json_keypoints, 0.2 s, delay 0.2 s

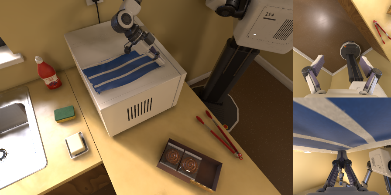R 493 -485 301, 3 74 -67, -100 4 0, 0. L 564 247 400, 0 0 -100, 0 -100 0, 96. Camera 1034 -419 844, -54 -12 -84, -27 96 4
{"right": {"points": [489.7, -574.1, 381.6, 503.3, -485.7, 301.0, 483.3, -484.9, 301.0]}, "left": {"points": [564.4, 247.2, 520.0, 564.1, 189.3, 399.9, 564.1, 305.3, 400.1]}}

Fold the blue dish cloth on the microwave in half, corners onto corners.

{"right": {"points": [492.9, -567.3, 385.6, 506.2, -478.7, 305.1, 486.2, -478.0, 305.1]}, "left": {"points": [563.6, 247.1, 520.4, 563.5, 189.1, 400.4, 563.5, 305.1, 400.4]}}
